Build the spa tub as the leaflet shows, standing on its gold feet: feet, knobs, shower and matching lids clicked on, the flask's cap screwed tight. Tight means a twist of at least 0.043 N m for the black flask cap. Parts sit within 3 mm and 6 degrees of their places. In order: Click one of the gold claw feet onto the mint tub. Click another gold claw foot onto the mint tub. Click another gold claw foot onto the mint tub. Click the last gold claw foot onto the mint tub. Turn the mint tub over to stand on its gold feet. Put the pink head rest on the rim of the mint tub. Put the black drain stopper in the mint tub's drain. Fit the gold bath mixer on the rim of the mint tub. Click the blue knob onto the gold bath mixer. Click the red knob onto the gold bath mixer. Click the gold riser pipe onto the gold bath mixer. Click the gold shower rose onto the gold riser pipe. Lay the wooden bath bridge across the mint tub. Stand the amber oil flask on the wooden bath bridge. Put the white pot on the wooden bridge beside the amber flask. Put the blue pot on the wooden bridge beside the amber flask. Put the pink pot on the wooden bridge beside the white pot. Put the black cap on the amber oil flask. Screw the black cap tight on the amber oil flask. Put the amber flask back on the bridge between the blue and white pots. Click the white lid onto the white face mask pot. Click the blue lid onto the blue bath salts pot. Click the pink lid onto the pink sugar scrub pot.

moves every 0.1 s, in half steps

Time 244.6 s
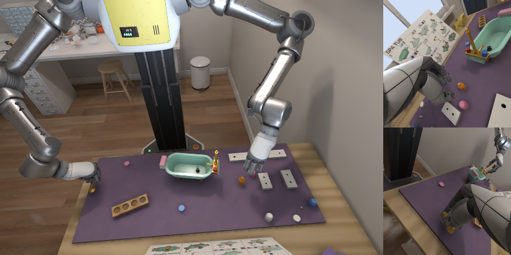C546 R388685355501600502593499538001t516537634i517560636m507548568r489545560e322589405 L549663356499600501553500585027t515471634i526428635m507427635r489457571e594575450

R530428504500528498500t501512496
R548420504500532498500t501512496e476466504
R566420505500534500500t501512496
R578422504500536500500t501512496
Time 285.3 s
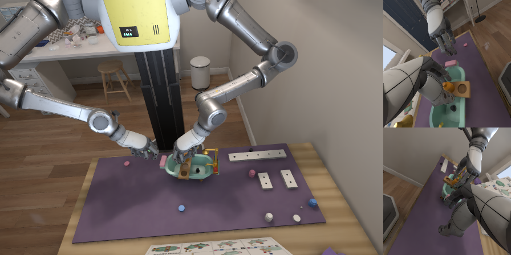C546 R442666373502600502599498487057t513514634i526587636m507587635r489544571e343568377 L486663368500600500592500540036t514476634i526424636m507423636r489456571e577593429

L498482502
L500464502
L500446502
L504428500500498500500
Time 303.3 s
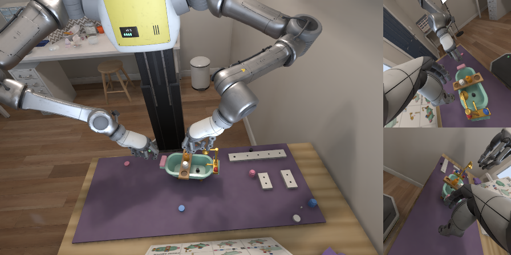C546 R442666373502600502599498487057t513514634i526587636m507587635r489544571e343568377 L502633356499600500599501511036t514475634i526424636m506423636r489457571e584568419

L594472475500462500500
L600480476500462500500
L602486476500464500500
L604496476500464500500e521470536
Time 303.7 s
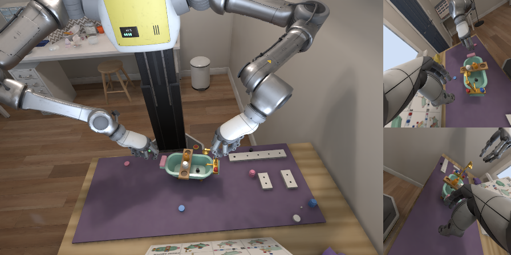C546 R442666373502600502599498487057t513514634i526587636m507587635r489544571e343568377 L521629350498600500593502536036t514475634i526424636m506423636r489457571e592561430

L604500474500462498500
L604506474500462498500
L604508474498464500500
L604512476498464500500
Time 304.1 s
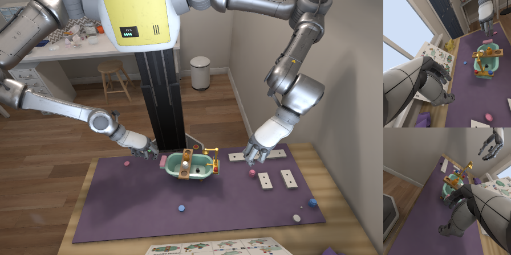C546 R442666373502600502599498487057t513514634i526587636m507587635r489544571e343568377 L548631343497600499578502563036t514475634i526424636m506423636r489457571e595556438

L600516476500464498500
L598522478500464498500
L596524478498464498500
L596532478498464498500e496514494
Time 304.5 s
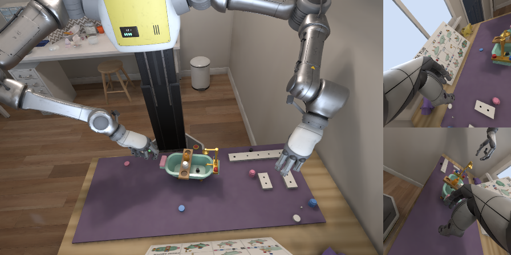C546 R442666373502600502599498487057t513514634i526587636m507587635r489544571e343568377 L570636338498600499558502581036t514475634i526424636m506423636r489457571e596557441

L594536477498464498500
L592542477500462498500
L588550477500462498500
L580558478498462498500
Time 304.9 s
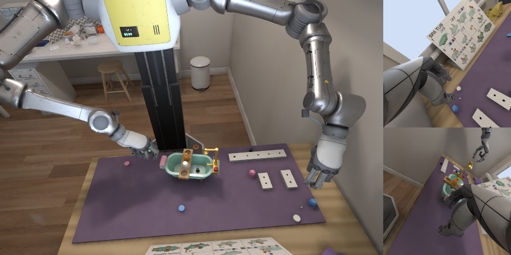C546 R442666373502600502599498487057t513514634i526587636m507587635r489544571e343568377 L590646333497600499533501594036t514475634i526424636m506423636r489457571e594562438

L572566480498462496500
L560572483498462496500
L545578488498462498500
L529578494498464498500
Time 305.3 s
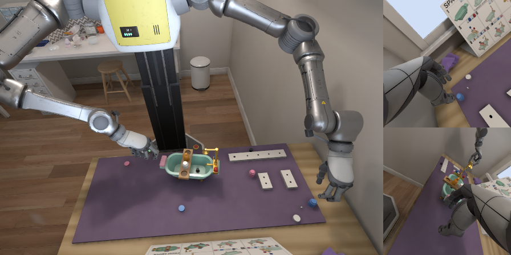C546 R442666373502600502599498487057t513514634i526587636m507587635r489544571e343568378 L603662329498600499506501600036t514475634i526424636m506423636r489457571e590573434

L514574497498470496500
L504564498498482496500
L496552500
L494534502
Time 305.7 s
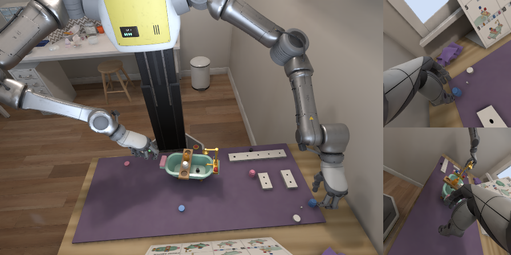C546 R442666373502600502599498487057t513514634i526587636m507587635r489544571e343568378 L605675329499600498495502600036t514475634i526424636m506423636r489457571e584583430

L496520502500500498500
L496510502
hold
L496498502
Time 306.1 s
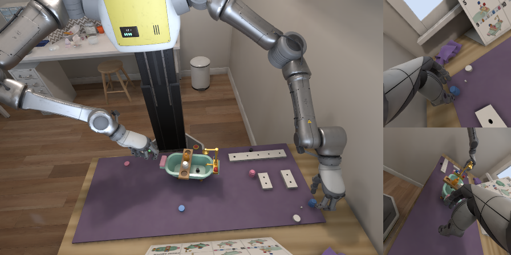C546 R442666373502600502599498487057t513514634i526587636m507587635r489544571e343568378 L605678329499600498494502600036t514475634i526424636m506423636r489457571e582585429

hold
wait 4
L494494502
hold
hold
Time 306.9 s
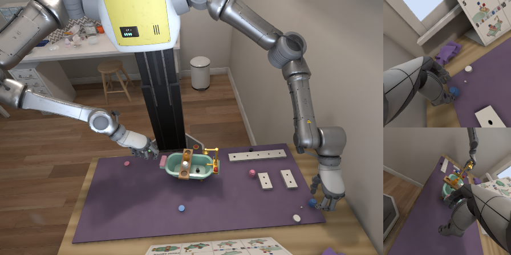C546 R442666373502600502599498487057t513514634i526587636m507587635r489544571e343568377 L604678328500600498494502600036t514475634i526424636m506423636r489457571e582585429

L498496504
hold
L498504504t500502500i500497500m500497500e495500488
L498516504t499503500i500496500
L498522502
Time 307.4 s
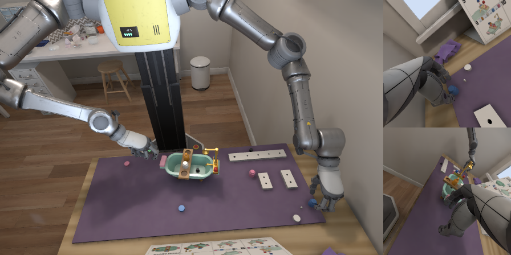C546 R442666373502600502599498487057t513514634i526587636m507587635r489544571e343568377 L605680329500600498494502600041t514477634i526421636m506421636r489457571e582586428

L496522502
L496518502
L498512502
L496506502
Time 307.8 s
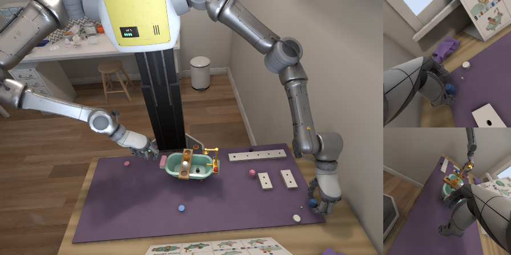C546 R442666373502600502599498487057t513514634i526587636m507587635r489544571e343568377 L604684328499600498494502600042t514478634i526420636m506420636r489457571e578588425

hold
L498498504
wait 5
Lt501495500i500505500m500505500
Lt501494500i500506500m500506500
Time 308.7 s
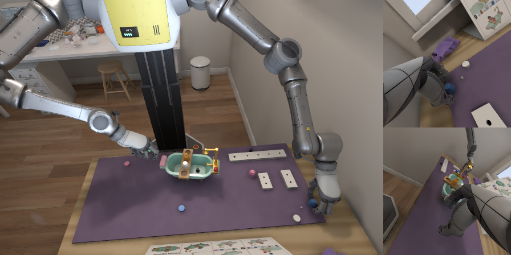C546 R442666373502600502599498487057t513514634i526587636m507587635r489544571e343568377 L604685328500600498494502600040t514477634i526421636m506421636r489457571e578589425

Lt501494500i500506500m500506500
Lt501495500i500506500m500506500
Lt501495500i500506500m500506500
Lt501496500i499506500m500506500
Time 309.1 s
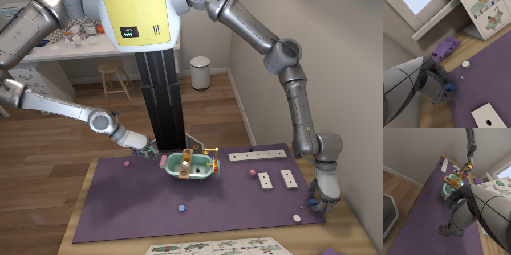C546 R442666373502600502599498487057t513514634i526587636m507587635r489544571e343568377 L604685328500600498494502600025t515470634i526429636m506430636r489457571e578589425

Lt501496500i499506500m500506500
Lt501495500i500506500m500506500
Lt500500499i500507500m500501499
Lt500495499i500502499m500503498
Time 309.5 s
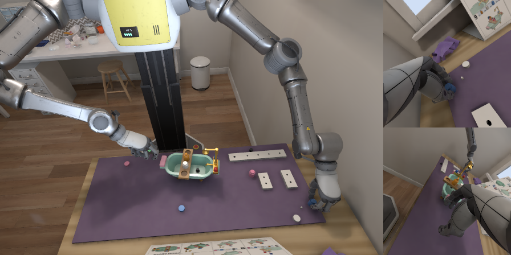C546 R442666373502600502599498487057t513514634i526587636m507587635r489544571e343568377 L604685328500600498494502600018t515469635i526435636m506434637r489457571e578589425

Lt501490497i499503498m500505497r500500498
Lt501487497r500500497
Lt501490498m500504499r500500497
Lt501491498i499504499r500500497
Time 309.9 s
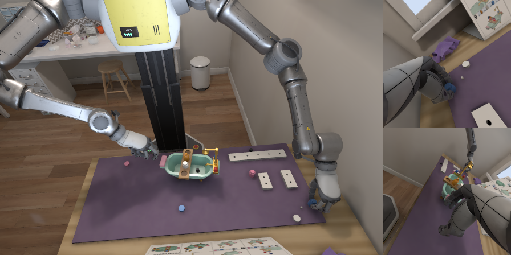C546 R442666373502600502599498487057t513514634i526587636m507587635r489544571e343568377 L604685328500600498494502600017t516467634i526434636m507434636r489457568e578589425

Lt501492498m500505498r500500497
Lt501491498r500500497
Lt501491498r500499497
L496492504t501491497i499505498r500499497
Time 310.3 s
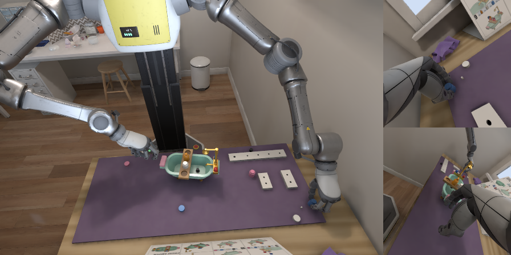C546 R442666373502600502599498487057t513514634i526587636m507587635r489544571e343568377 L604685328500600498494502600017t516467634i526434636m507434636r489456565e578589425

L496488504t501490497r500499497
L498480504t501490497r500499497
L498472504t501490498
L496460502500502500500t501490498r500499499
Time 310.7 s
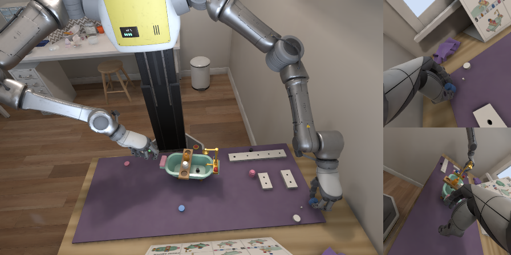C546 R442666373502600502599498487057t513514634i526587636m507587635r489544571e343568377 L604682328500600498494502600017t516467634i526435635m507434636r489455561e580587427

L496446504500508500500t501489497r500498499
L490432505498516502500t501488497m500506498
L481424509498526502500t501488497i499505499
L471418514500532500500t501489497
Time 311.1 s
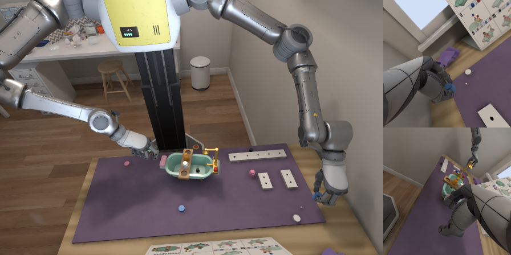C546 R442666373502600502599498487057t513514634i526587636m507587635r489544571e343568377 L603669329499600498506502600017t516467634i526434635m507434636r489453560e587578431

L458416519502536500500t501489497
L446420524502538502500e525444518
L436424527500538502500e522448520
L427430530500538502500e519458520
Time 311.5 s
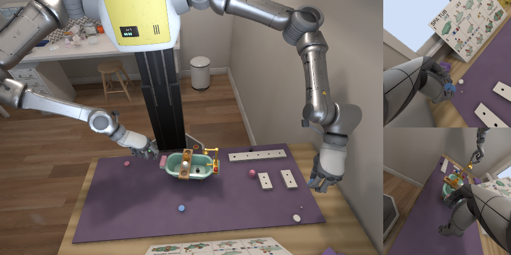C546 R442666373502600502599498487057t513514634i526587636m507587635r489544571e343568378 L593652333500600498532502595017t516467634i526434636m507434636r489453560e593565437

L421440532502538502500e513468515
L417444534502538502500e511468513
L411450535502538502500
L409454537502538502500
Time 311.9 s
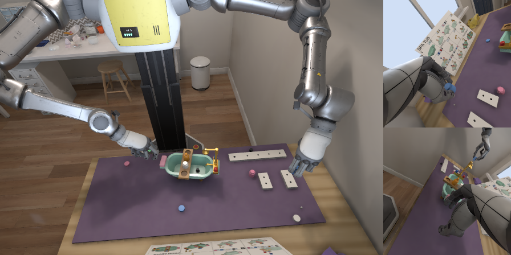C546 R442667373502600502599498487057t513514634i526587636m507587635r489544571e343568377 L578642339500600498554502584017t516467634i526434636m507434636r489453560e597557442

L405458539502540502500
L402462540502540502500
L400468540500538502500
L398472540500538502500
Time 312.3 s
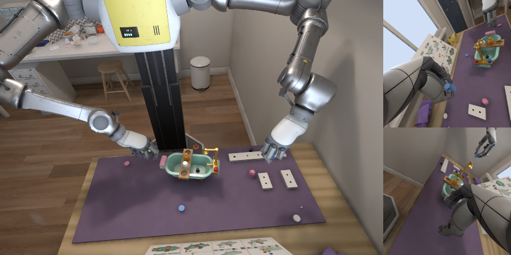C546 R442666373502600502599498487057t513514634i526587636m507587635r489544571e343568377 L555633348499600498578502563017t516467634i526434636m507434636r489453560e597554444

L398478540502538502500e495502484
L398482540502538502500e492502473
L396484542502538502500e490510471
L398490544502538502500
